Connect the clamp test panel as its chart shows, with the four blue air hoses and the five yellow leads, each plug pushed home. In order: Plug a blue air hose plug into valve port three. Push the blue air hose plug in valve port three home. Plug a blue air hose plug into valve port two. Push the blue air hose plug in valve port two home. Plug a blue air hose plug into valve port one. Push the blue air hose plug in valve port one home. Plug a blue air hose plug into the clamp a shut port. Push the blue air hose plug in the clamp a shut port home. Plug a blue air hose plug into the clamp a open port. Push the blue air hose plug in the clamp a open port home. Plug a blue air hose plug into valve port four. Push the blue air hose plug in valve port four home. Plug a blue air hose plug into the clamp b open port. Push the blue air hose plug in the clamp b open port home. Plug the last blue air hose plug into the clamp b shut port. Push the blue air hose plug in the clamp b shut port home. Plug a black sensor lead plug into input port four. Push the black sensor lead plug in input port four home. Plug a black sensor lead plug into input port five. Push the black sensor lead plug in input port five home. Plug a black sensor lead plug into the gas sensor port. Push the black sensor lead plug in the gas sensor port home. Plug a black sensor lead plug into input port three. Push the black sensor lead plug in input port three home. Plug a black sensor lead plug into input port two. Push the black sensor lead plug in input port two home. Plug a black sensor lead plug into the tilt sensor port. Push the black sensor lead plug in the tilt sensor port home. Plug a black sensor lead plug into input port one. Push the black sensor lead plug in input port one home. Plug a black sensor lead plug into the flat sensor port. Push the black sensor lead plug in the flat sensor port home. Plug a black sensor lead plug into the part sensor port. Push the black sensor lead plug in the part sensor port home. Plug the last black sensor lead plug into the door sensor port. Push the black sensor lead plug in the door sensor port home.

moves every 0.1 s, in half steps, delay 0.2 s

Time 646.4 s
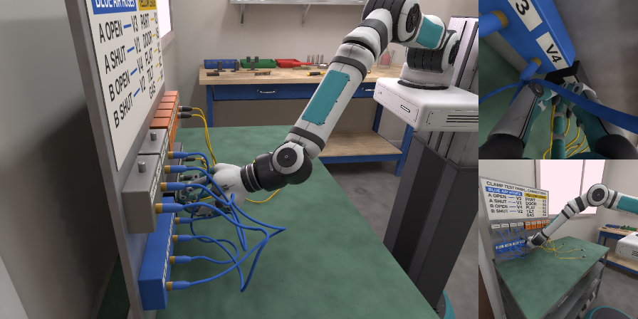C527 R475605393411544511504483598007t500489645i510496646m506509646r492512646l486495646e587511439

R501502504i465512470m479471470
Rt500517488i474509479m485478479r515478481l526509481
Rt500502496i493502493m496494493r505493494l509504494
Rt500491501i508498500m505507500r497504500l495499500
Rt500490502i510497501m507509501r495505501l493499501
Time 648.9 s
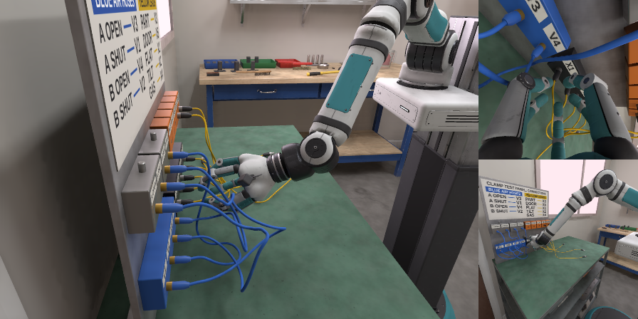C527 R490600395411545512504483598038t500472647i526491647m516522646r484521647l474492647e594498439

R579496527t500495500i505499500m503504500r497505500l495498500
R579498532m504505500r496505500l494498500
R575498538499504498500m503504500
R569498545497508500500
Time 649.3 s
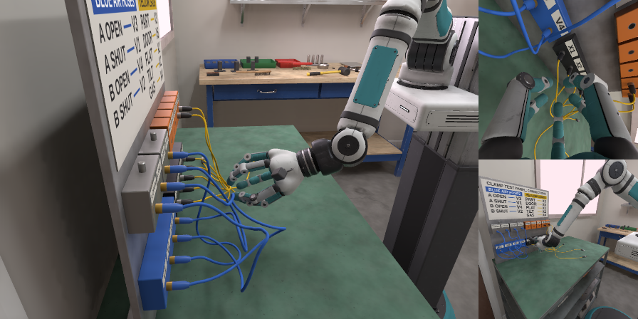C527 R506598399411544512504482598041t500471647i527491647m516523646r484523646l473491646e601489439

R564498559494512499500l499500500
R559498576493516498500
R555500586490520497500
R547502593489524499500
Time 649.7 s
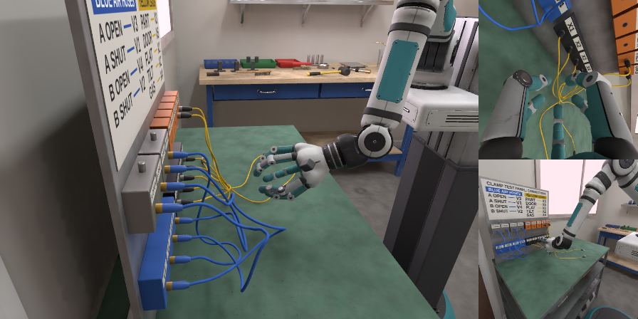C527 R521598409412545514508485598050t500467647i531490647m519527646r481527647l469490647e607482440

R531504595489528499500
R513506594486530498500
R498510598486530498500
R487516604485532497500
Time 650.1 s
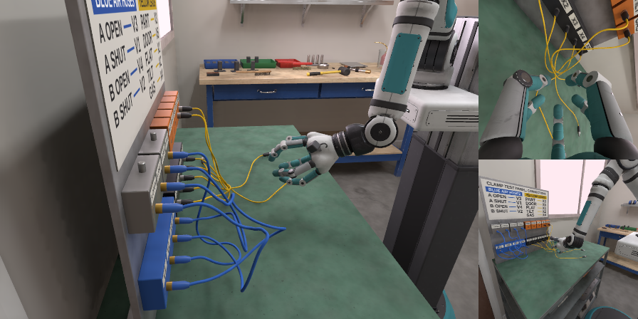C527 R531599429416548525525493597050t500467647i531490647m519527646r480527647l468490647e609476445

R483522608485534497500
R477524607485534497500
R474524599485532497500
R471522589484532500500
